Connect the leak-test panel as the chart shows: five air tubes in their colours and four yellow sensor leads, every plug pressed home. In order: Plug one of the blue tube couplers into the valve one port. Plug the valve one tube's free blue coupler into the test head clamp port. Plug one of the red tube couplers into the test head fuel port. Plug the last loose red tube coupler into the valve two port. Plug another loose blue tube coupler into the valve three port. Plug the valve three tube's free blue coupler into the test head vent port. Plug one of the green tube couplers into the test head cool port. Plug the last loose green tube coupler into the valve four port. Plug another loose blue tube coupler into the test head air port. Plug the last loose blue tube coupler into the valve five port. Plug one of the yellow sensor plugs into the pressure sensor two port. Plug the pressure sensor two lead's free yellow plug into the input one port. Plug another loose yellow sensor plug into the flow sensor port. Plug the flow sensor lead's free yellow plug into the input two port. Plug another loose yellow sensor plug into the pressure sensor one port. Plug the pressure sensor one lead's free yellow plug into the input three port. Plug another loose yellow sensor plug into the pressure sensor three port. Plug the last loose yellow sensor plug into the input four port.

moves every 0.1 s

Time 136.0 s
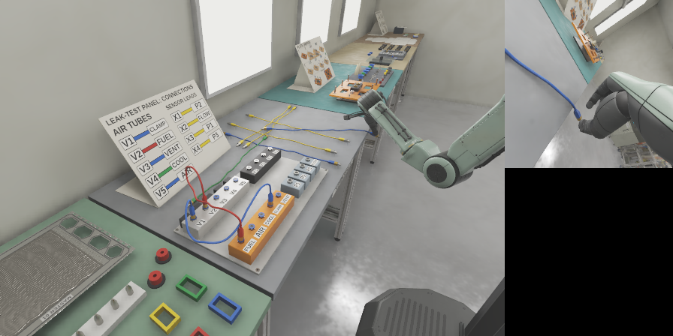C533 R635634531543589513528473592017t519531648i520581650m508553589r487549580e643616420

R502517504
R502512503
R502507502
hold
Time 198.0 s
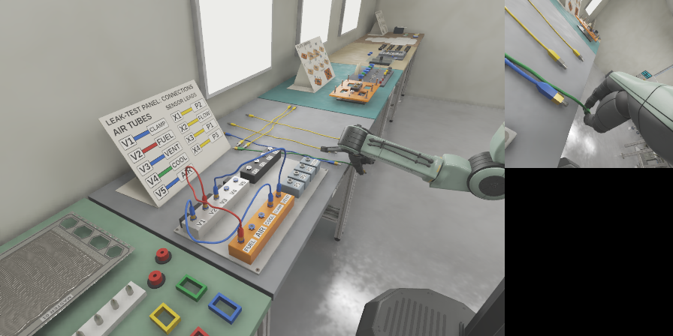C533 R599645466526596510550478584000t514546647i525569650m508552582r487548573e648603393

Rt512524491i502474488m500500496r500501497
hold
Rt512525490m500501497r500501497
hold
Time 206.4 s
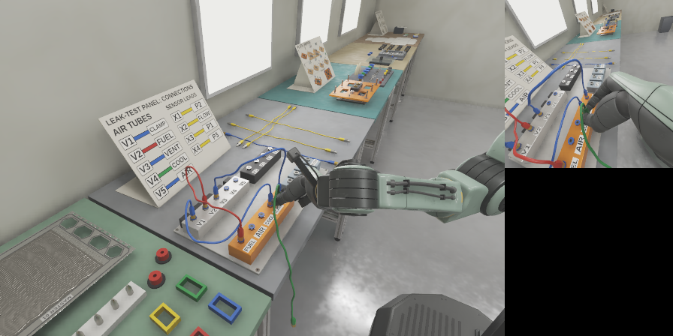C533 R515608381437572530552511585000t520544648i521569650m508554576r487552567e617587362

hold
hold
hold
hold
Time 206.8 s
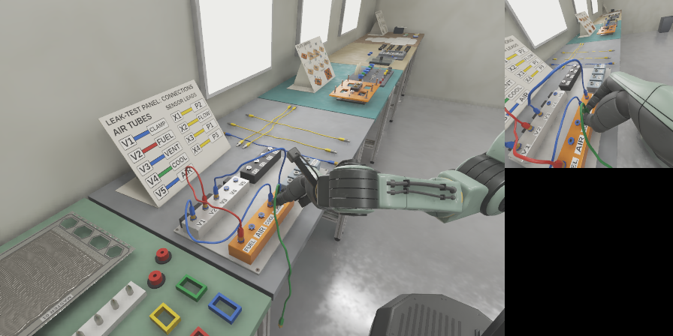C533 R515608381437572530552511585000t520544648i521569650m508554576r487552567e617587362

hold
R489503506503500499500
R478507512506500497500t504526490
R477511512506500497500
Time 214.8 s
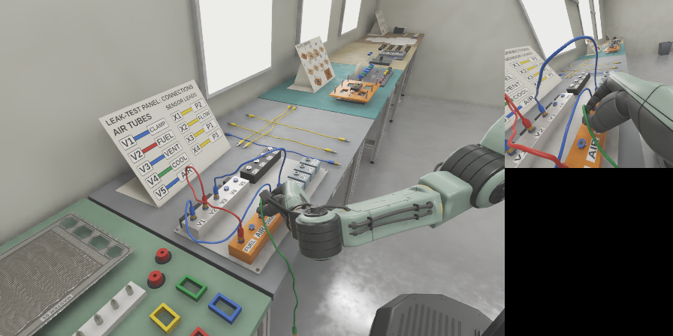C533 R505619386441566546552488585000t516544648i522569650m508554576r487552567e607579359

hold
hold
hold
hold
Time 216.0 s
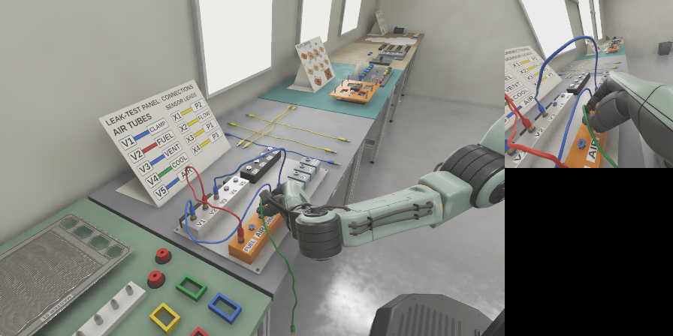C533 R505619386441566546552488585000t516544648i522569650m508554576r487552567e607579359

R500496501495500500500
R499493502490500500500
R499495503487500502500
R500498503486500503500
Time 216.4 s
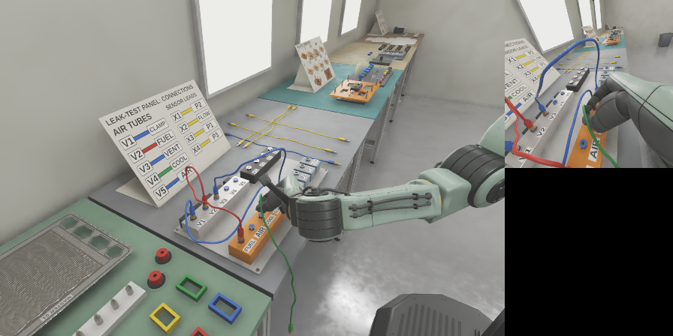C533 R505617386440571537552500585000t516544648i522569650m508554576r487552567e608581362

R500499502491500502500
hold
hold
R500500500
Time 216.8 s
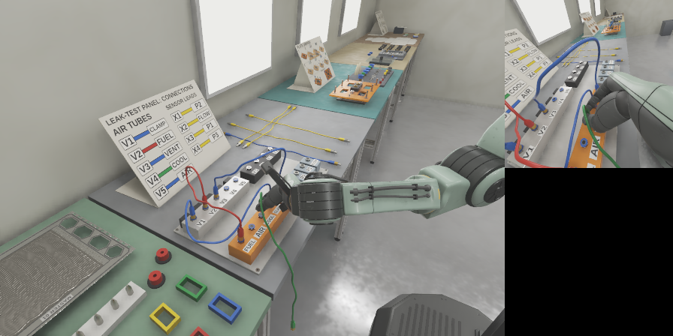C533 R505617387438572531552508585000t516544648i522569650m508554576r487552567e609582363

hold
hold
hold
hold
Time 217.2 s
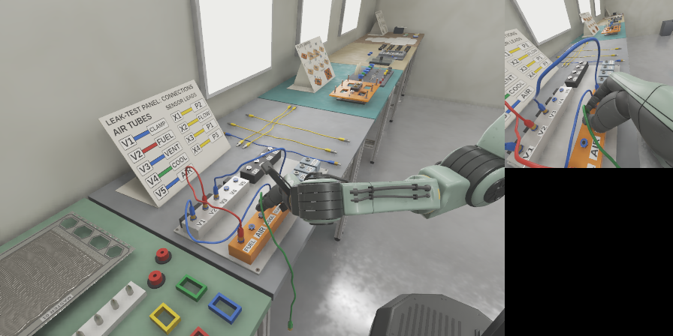C533 R505617387438572531552508585000t516545648i522569650m508554576r487552567e609582363

hold
hold
hold
hold
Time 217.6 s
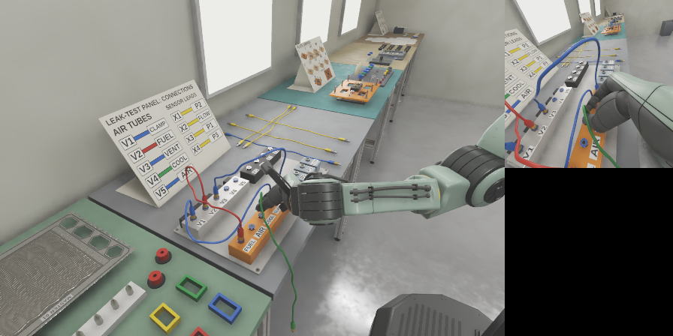C533 R505617387438572531552508585000t516545648i522569650m508554576r487552567e609582363

hold
hold
hold
hold
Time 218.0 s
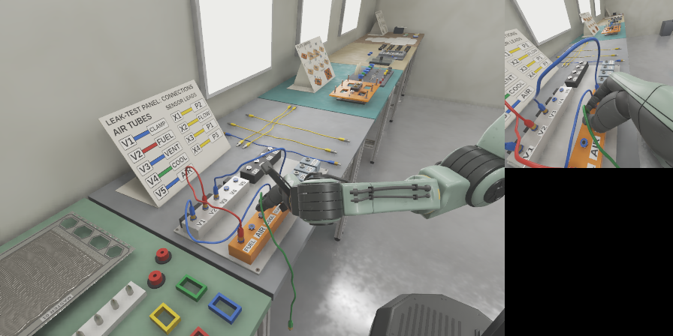C533 R505617387438572531552508585000t516545648i522569650m508554576r487552567e609582363

hold
hold
hold
hold
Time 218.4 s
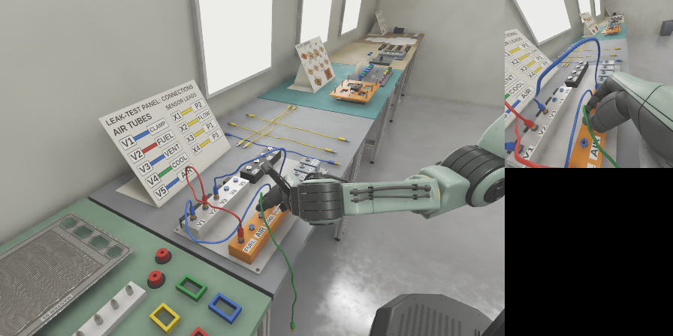C533 R505617387438572531552508585000t516545648i522569650m508554576r487552567e609582363

hold
hold
hold
hold
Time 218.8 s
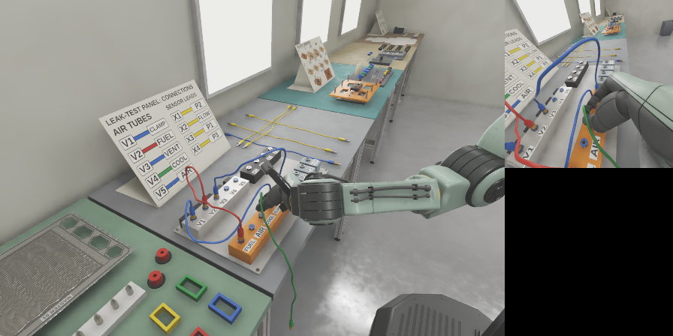C533 R505617387438572531552508585000t516545648i522569650m508554576r487552567e609582363

hold
hold
hold
hold
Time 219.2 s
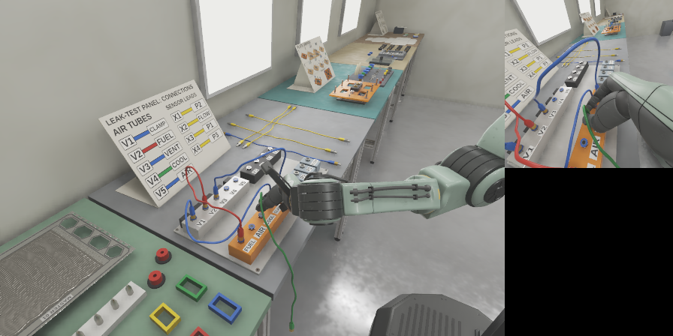C533 R505617387438572531552508585000t516545648i522569650m508554576r487552567e609582363

hold
hold
hold
hold
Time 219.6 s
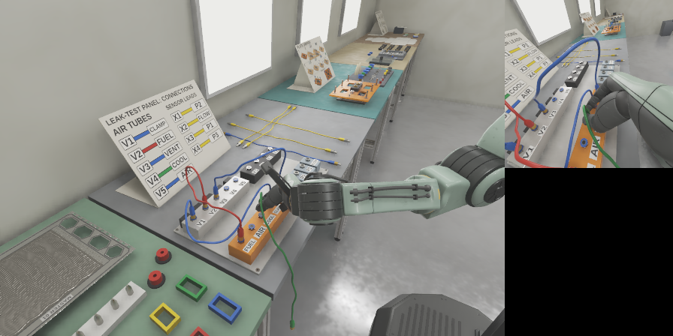C533 R505617387438572531552508585000t516545648i522569650m508554576r487552567e609582363

hold
hold
hold
hold
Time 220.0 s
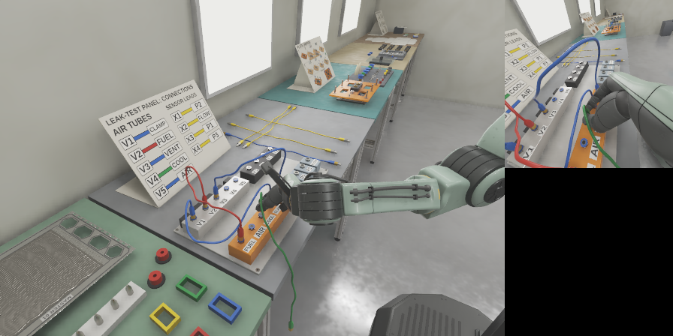C533 R505617387438572531552508585000t516545648i522569650m508554576r487552567e609582363

hold
hold
hold
R500501500
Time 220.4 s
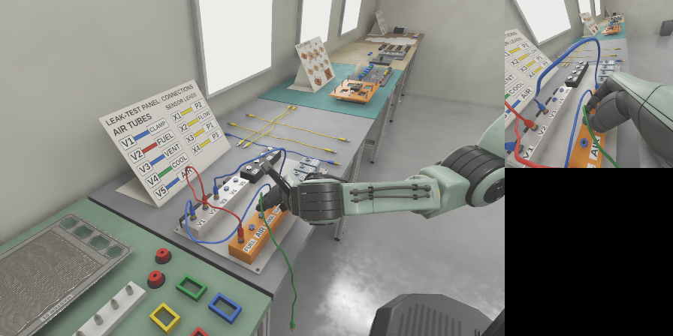C533 R505617387438572531552508585000t516545648i522569650m508554576r487552567e609582363

R500503500
R500504500
R500505500
R501505500
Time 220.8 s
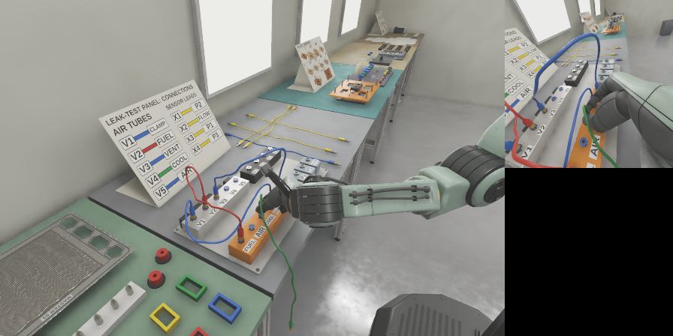C533 R505618387438572531552508585000t516545648i522569650m508554576r487552567e609582363

R501505500
R500506500
R500506501
R500507501
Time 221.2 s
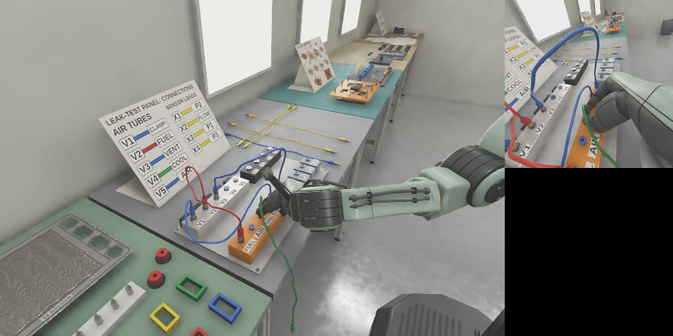C533 R505620386438572531552508585000t516544648i522569650m508554576r487552567e610582363

hold
R500499500
hold
hold
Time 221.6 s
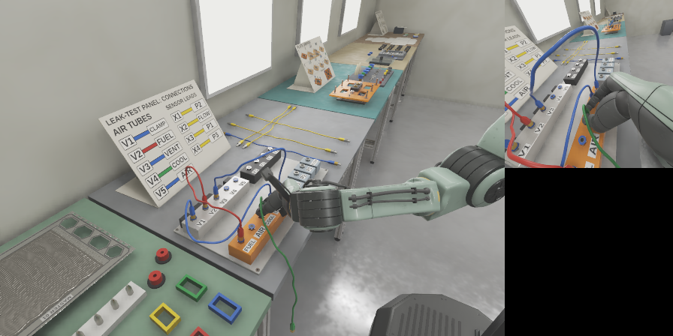C533 R505621386438572531552508585000t516545648i522569650m508554576r487552567e610582363

hold
hold
hold
R500503501
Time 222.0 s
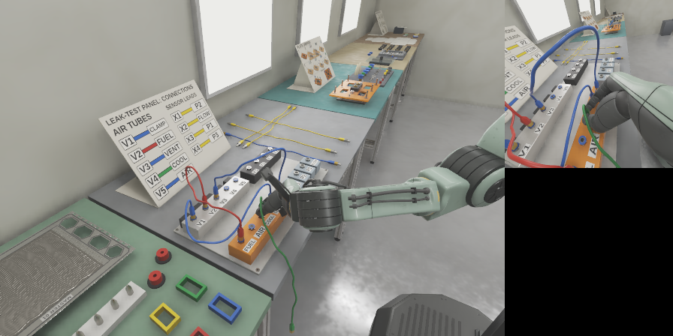C533 R505620386438572531552508585000t516545648i522569650m508554576r487552567e609582363

R501506501
R501509501
R500512501
hold
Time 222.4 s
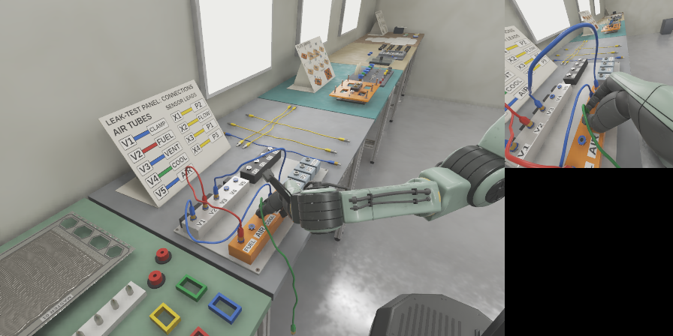C533 R505622386438572531552508585000t517544648i522569650m508554576r487552567e610582363

hold
hold
R500504500
R500502500
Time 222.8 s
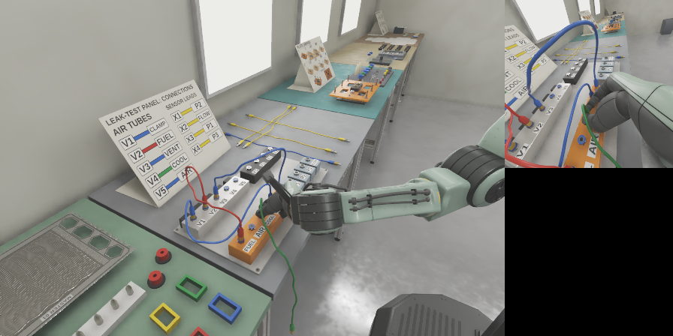C533 R505622387438572531552508585000t517544648i522569650m508554576r487552567e610582363

R499499500
R500497500
R500497500
hold
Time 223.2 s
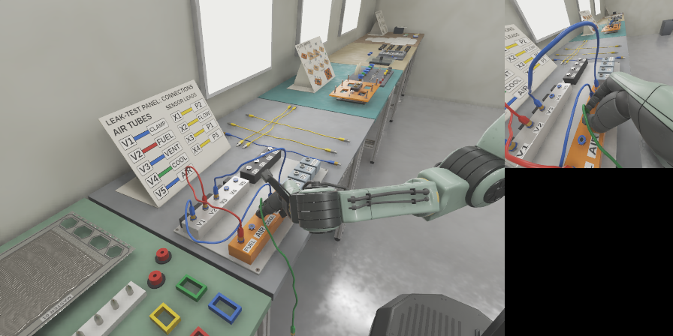C533 R505622387438572531552508585000t516544648i522569650m508554576r487552567e610582363

hold
R501499500
hold
hold
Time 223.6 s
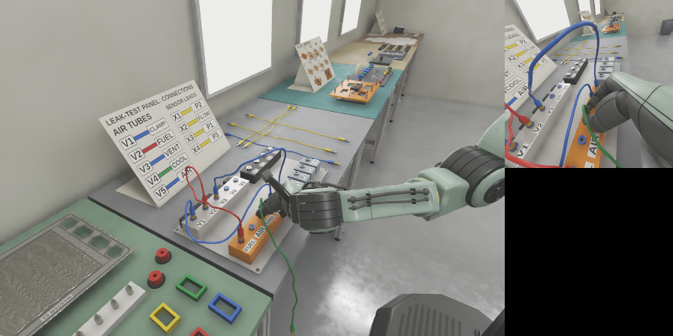C533 R505622387438572531552508585000t516544648i522569650m508554576r487552567e610582363

hold
Rt506525490i505475489r500499501
Rt505514495i503486494m500500502r500498504
Rt504498500i500501499m500498508r500497508
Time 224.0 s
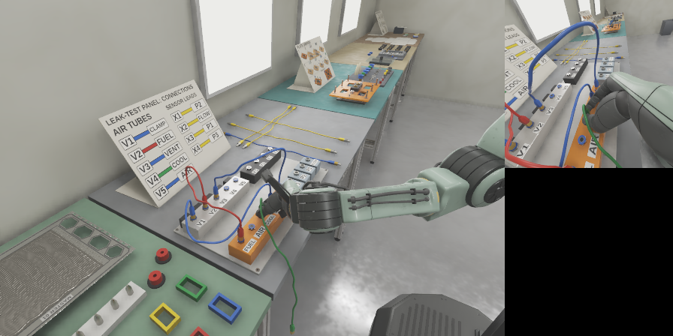C533 R505622387438572531552508585000t516544648i522570650m508554577r487550570e610582363

Rt503491501i499508500m500499508r500499507
Rt503490501i498509501r500499507
Rt503491501i499508501m500500503r500499506
R500501500t502493500i500503500m500500503
